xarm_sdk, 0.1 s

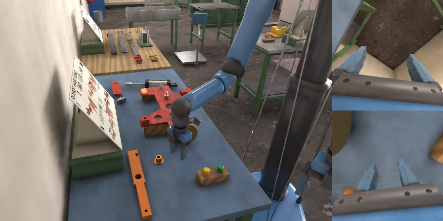R 552 -244 55, 1 0 -100, 3 100 0, 48. L 598 265 254, 0 0 -100, 0 100 0, 94. Base. Camera 1149 266 765, -60 -59 -54, -70 71 0
right.set_servo_cartesian([552.2, -243.9, 54.8, -180.0, 0.6, 178.0])
right.set_gripper_position(437)
left.set_servo_cartesian([598.4, 265.2, 253.9, -180.0, 0.0, 180.0])
left.set_gripper_position(850)
base.move(0.0, 0.0, 0.0)

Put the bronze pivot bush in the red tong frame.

right.set_servo_cartesian([574.1, -271.8, 60.8, -180.0, 2.9, 172.4])
left.set_servo_cartesian([598.7, 265.0, 253.8, -180.0, 0.0, 180.0])
base.move(0.0, 0.1, 0.0)
